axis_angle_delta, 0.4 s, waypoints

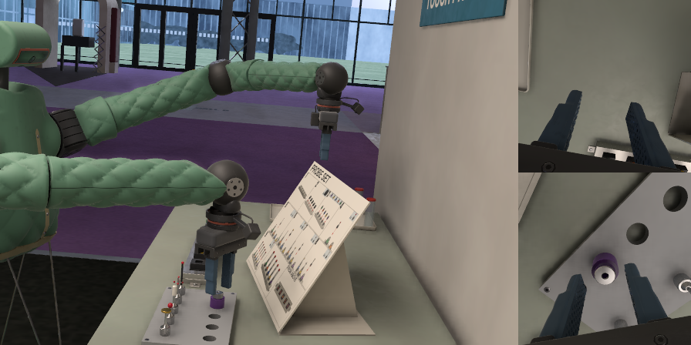R 831 -278 900, 0 0 -100, -24 -97 0, 40. L 873 328 1093, 0 0 -100, 30 -95 0, 46. Base. Camera 1300 -1466 1375, -32 93 -19, 94 34 8

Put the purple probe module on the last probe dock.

right position: 0.0 0.0 -2.8; rotation: 0.14 0.12 0.98 0.6
left position: 0.0 0.0 0.0; rotation: 0.62 -0.39 0.68 0.7
base: 0.0 0.0 0.1
